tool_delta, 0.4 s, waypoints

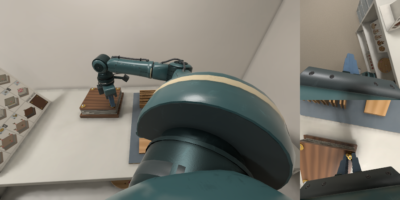R -188 436 494, 0 100 0, 43 0 -90, 12. L -468 317 -138, -33 93 17, 44 0 90, 0. Base. Head -64 40. Camera 519, 0 64 77, 100 0 0

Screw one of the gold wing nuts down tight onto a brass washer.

R500500499500500504528 L500500500 B500500500 E503500
